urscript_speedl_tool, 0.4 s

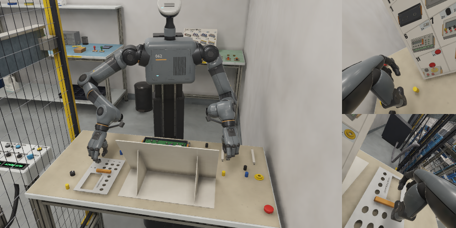R -337 777 1053, 0 100 0, -38 0 -93, 16, tips 18 24 107, 26 68 107, 6 44 73, -13 40 65. L 260 751 1040, 0 100 0, -17 0 99, 17, tips 17 -23 107, 26 -69 109, 6 -44 75, -13 -40 67. Camera 863, 0 45 89, 100 0 0

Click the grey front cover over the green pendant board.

speedl(in_tool([-0.002, 0.004, 0.035, 0.02, -0.01, 0.02]), a=5) # right
rq_move(216) # right
set_thumb([0.000, 0.007, -0.001]) # right
set_index([-0.001, -0.004, 0.001]) # right
set_middle([0.000, 0.004, 0.000]) # right
set_ring([0.000, 0.004, 0.000]) # right
speedl(in_tool([0.000, 0.000, 0.000, 0.00, 0.00, 0.00]), a=5) # left
rq_move(210) # left
set_thumb([0.000, 0.000, 0.000]) # left
set_index([0.000, 0.000, 0.000]) # left
set_middle([0.000, 0.000, 0.000]) # left
set_ring([0.000, 0.000, 0.000]) # left
